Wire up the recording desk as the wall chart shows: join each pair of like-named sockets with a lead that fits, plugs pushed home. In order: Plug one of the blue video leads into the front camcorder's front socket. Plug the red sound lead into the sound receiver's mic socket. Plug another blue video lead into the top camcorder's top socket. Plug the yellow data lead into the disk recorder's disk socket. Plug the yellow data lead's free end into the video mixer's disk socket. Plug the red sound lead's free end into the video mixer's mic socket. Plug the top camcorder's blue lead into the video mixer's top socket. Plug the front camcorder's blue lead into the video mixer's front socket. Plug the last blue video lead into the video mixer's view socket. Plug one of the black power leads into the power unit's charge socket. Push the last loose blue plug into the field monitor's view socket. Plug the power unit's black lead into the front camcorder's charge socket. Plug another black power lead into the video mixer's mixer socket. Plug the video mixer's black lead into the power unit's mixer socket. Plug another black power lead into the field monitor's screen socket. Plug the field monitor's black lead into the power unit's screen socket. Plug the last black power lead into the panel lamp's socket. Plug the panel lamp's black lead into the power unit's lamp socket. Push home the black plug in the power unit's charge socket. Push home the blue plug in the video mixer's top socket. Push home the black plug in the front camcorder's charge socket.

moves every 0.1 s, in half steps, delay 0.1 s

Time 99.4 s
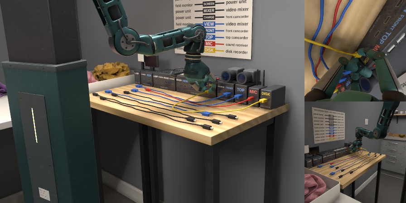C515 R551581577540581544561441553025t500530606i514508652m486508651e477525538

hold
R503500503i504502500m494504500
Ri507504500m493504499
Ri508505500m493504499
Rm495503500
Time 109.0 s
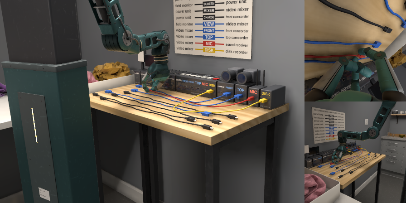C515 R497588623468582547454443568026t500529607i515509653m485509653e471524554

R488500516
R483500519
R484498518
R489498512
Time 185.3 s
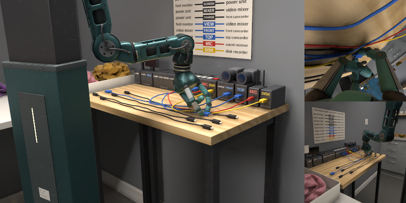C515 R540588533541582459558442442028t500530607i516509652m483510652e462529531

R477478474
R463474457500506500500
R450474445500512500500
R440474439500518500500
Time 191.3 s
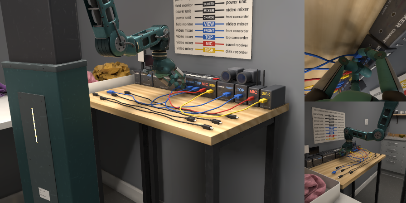C515 R525581605550581531566441547028t500529607i515509651m483510652e466527544

R507498507i501501502m503498500
Ri502501503m505497500
R504500504i501500503m507496500
Rm508496498
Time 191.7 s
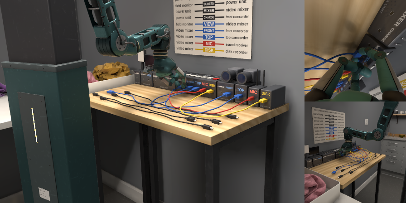C515 R526581605550581531566441547029t500529607i517510653m483510653e466527545

Ri496498499
Ri496497497m503498497
Ri505503500m494504500
Ri508505501m493504500
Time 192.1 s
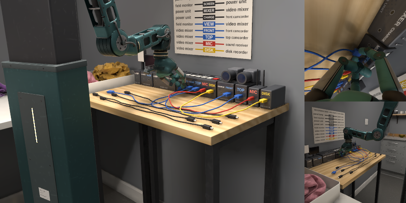C515 R526581605550581531566441547025t500530607i516509654m487508653e467527545

Ri510506502m491505500
Ri503502500m496502500
Ri499500499m499500500
Ri497499498m502499500
hold
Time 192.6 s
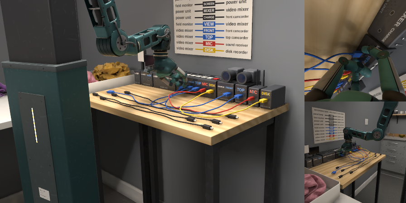C515 R526581605550581531566441547037t500529607i524514655m480512652e467527545

hold
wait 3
R492502491500492503500
R485506481502482504500
R485512478502480504500
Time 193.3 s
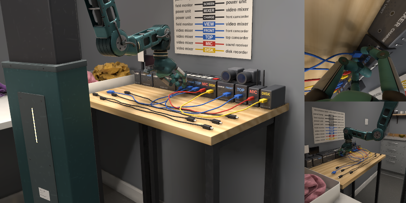C515 R526581605549581532565442548034t500529607i522513653m482511652e466527544

R489514482502486504500
R494510492500492503500
hold
R500500500
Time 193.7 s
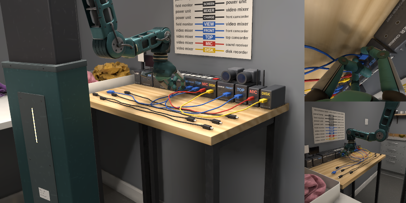C515 R523583601542582538561443554034t500530607i522513653m482511652e464528541

hold
Ri492495500m507496501
hold
Ri492495500m507496500
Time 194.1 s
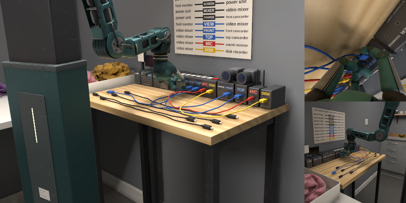C515 R523584601542582538561443555032t500529607i521512653m482510653e464528541

Ri494496499
hold
hold
hold
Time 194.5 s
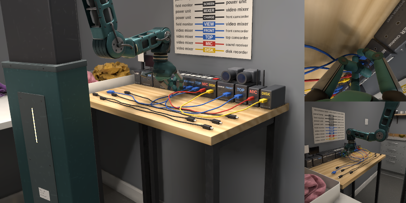C515 R523584601542582538561443555020t500529607i512507653m489506653e464528541

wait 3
Rt500500498
Rt500499497
hold
R501500501
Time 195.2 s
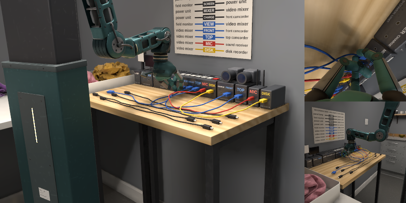C515 R523584601542582538561443555020t500529606i511506653m489506653e464528541

R506500502
R509500505t500501501
R507496507
R504494504t500501502
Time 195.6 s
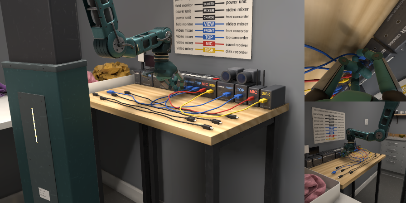C515 R524584602542582538561443555019t500529604i511506653m489506653e465528541

R506492505t500500502
R509492508i499500500
R512494511t500499498
R515494513
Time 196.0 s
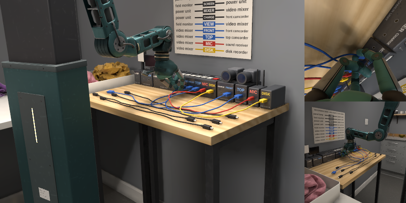C515 R524582602542583538562444555018t500529606i510506652m490506652e466527542

R516494515i500500501
R516494515
R516494515503500497500
hold
